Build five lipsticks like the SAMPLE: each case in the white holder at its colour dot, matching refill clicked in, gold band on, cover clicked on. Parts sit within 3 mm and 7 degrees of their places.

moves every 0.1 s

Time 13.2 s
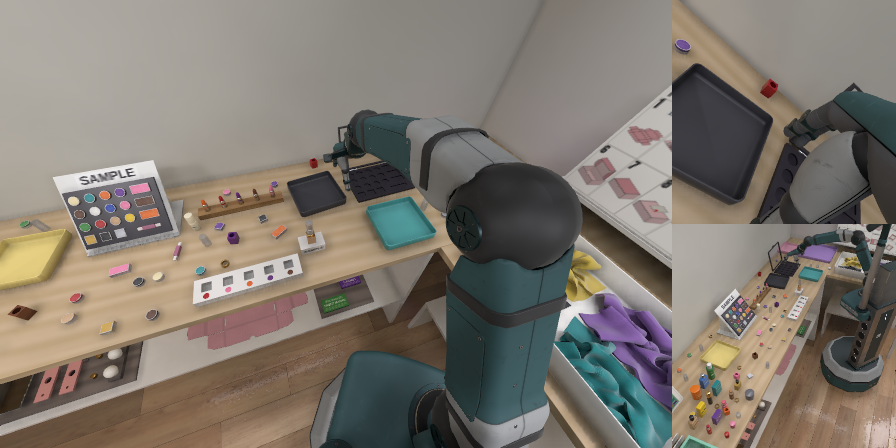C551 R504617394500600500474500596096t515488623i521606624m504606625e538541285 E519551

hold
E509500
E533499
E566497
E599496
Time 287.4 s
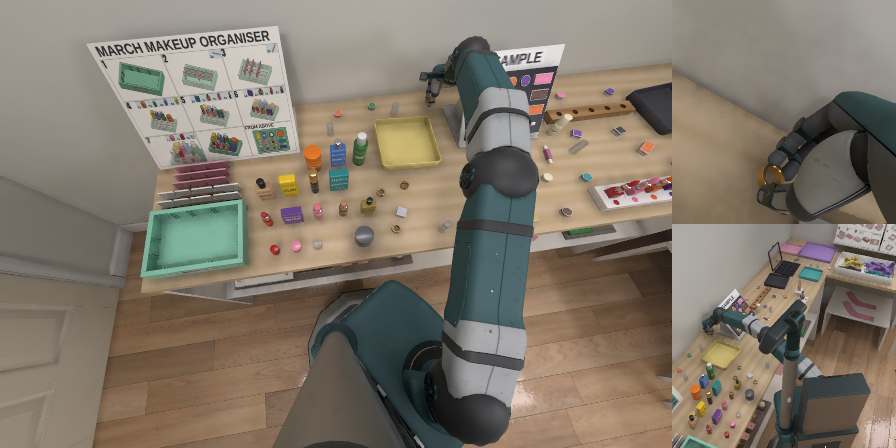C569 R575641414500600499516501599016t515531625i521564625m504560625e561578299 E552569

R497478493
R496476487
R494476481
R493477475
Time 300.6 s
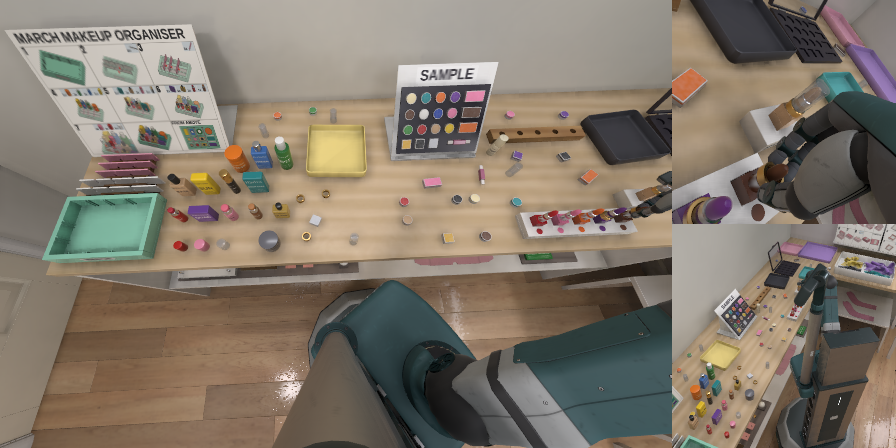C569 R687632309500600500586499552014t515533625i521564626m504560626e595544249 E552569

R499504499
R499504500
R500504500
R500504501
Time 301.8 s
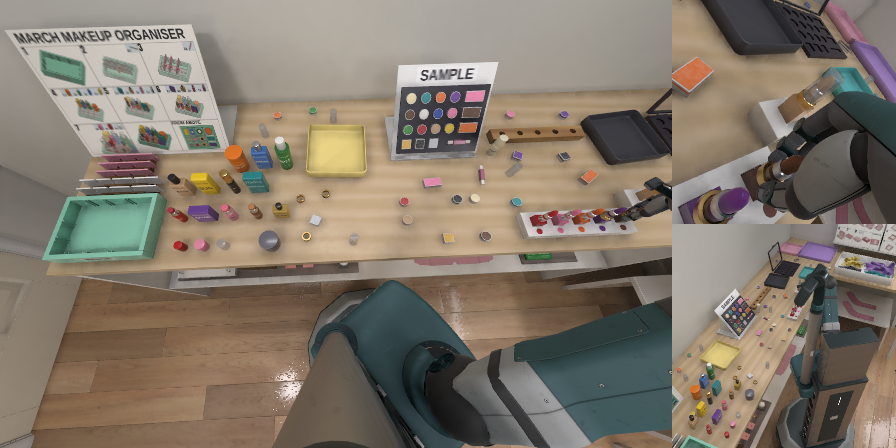C569 R687637309501600501586499552014t516533625i521564626m504559625e596546250 E552569

R500500500t502512496i499489496
Rt502514496i499488496m500499500
hold
hold
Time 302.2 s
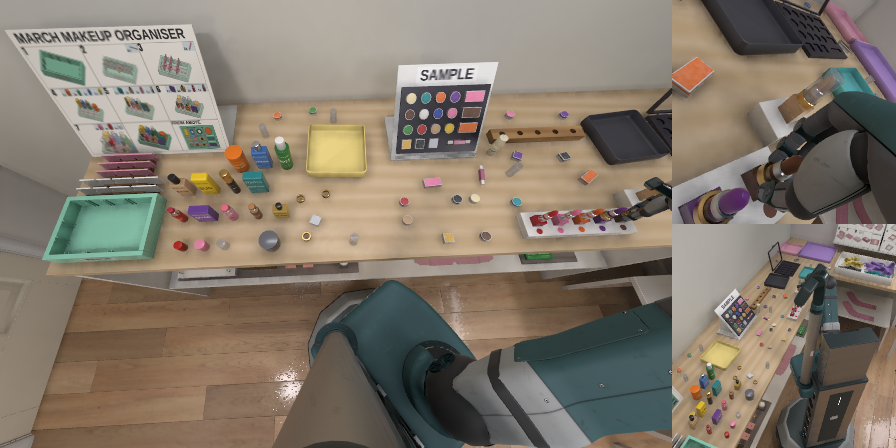C569 R687637309500600500586499552014t516533625i521564626m504559625e596546250 E552569

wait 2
Rt502513496i500489496
Rt501506499i500495499
Rt500499500i499500500m500501500
Rt500498500i499502500m500503500
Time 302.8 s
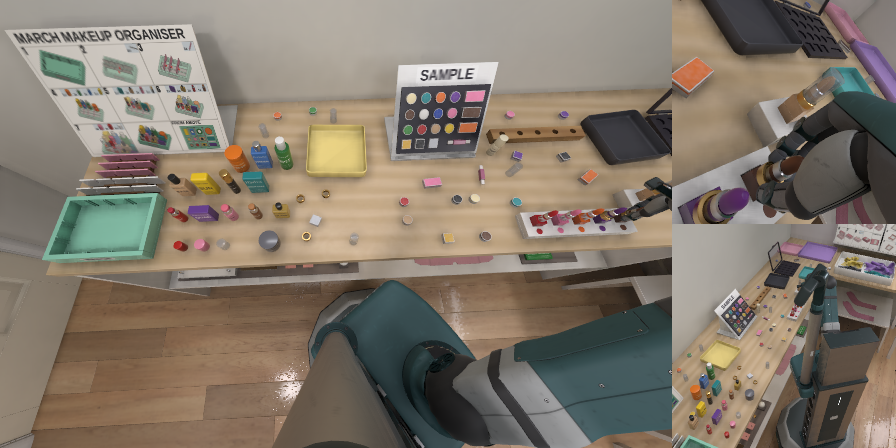C569 R687637309500600500586499552016t516531625i521565626m504560625e596546250 E552569

Rt500496500i500504500m500505500
Rt500490500i500510500m500510500
Rm500510500
Rt500494500i500502500
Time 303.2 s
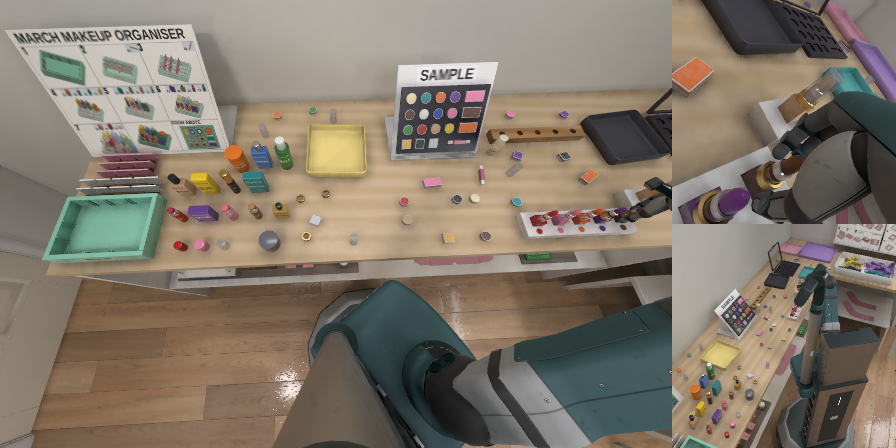C569 R687637309500600500586500552035t515522625i521575626m504570625e596546250 E552569

Rm500503500
hold
hold
Rt500501500
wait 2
R500496500t500498500i500502500m501502500
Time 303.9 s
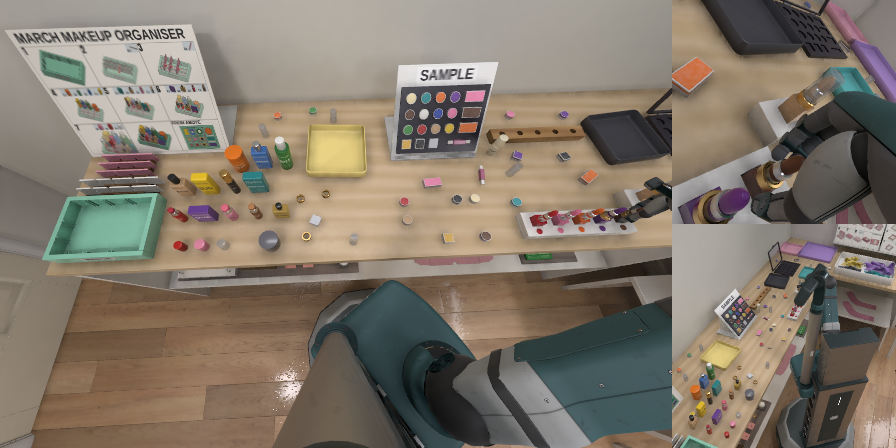C569 R687637309500600500586500552034t515522625i521572626m504572625e596546249 E552569

R500492500
R500486500
R500482500
R500477500
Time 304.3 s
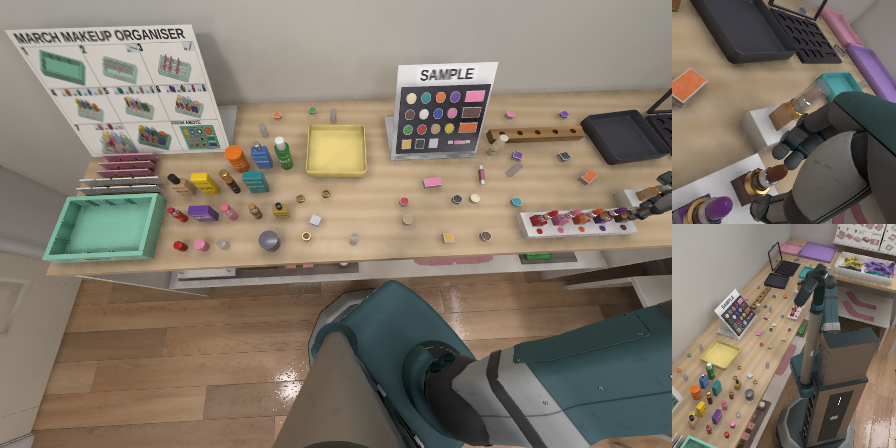C569 R687631309500600501586499552038t515521625i521574626m505574625e595544249 E552569

R499474500
R493473500500499500500
R484476501500498500500
R471485502500496500500
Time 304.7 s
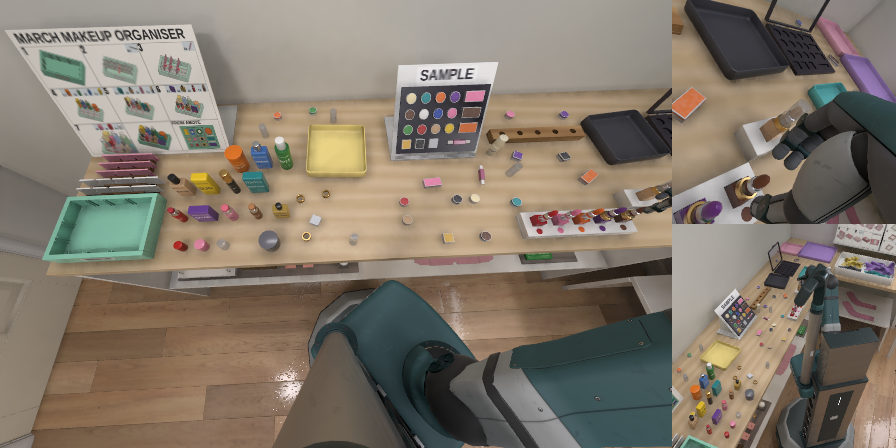C569 R682620309501600500585499553038t515520625i521574626m505574625e590540246 E552569

R459495504500495500500
R451501507500494500500
R448502508500493501500
R448501508500493501500
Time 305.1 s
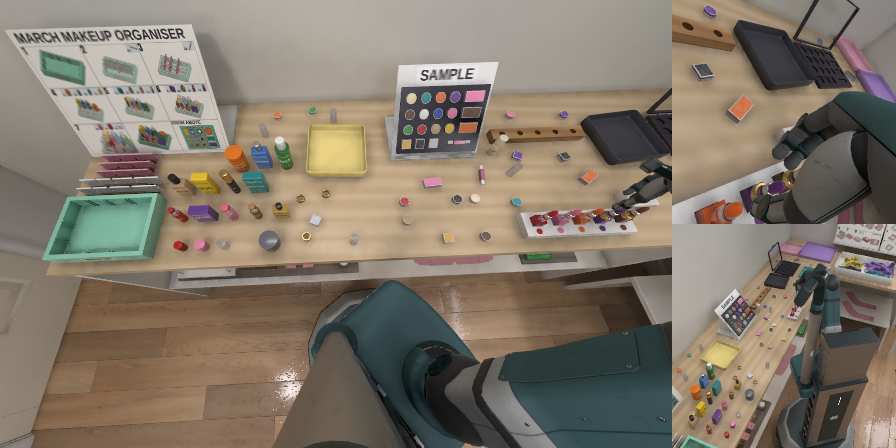C569 R662620312501600500579499561038t515520625i521574626m505574625e578533243 E552569

R448500508500493501500
R447499507500492500500
R446500505499491500500
R445501505499491501500
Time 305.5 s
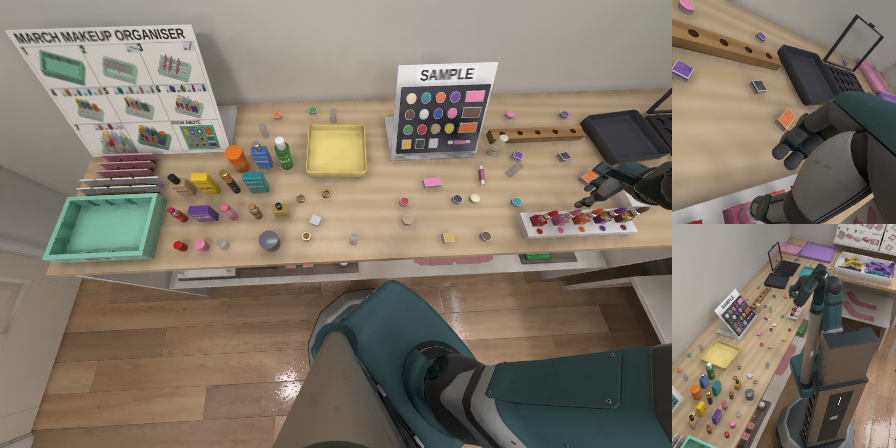C569 R641620314502600500571499570038t515520625i521574626m505574625e566528237 E552569

R445501506500491501500
R445500507500490501500
R444498508500490501500
R443497509500489501500
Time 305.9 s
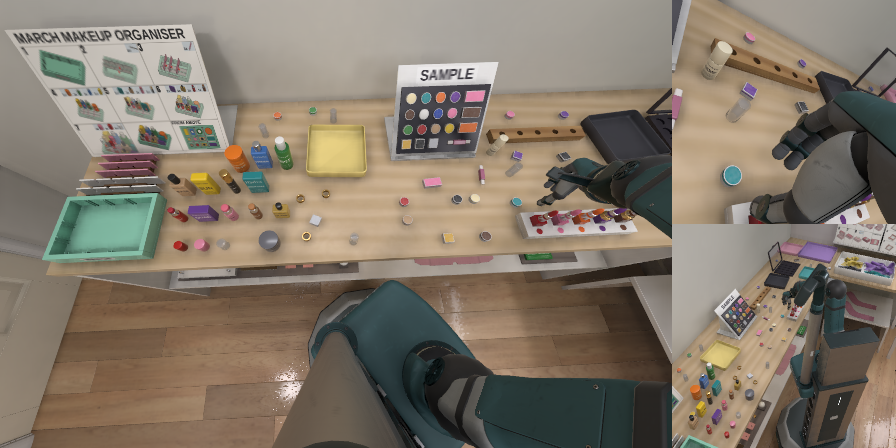C569 R618620316501600501561499579038t515520625i521574626m505574625e556526230 E552569

R442497509500488501500
R442498508500488501500
R443500508500488501500
R444501508500487501500
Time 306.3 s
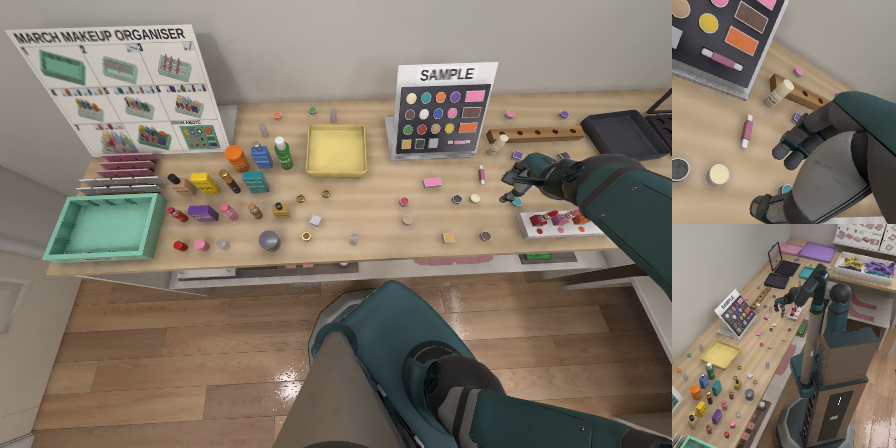C569 R596620319501600501546499589038t515520625i521574626m505574625e550525223 E552569

R445500507500486501500
R444499507500486501500
R442499507500486501500
R442498509500485501500
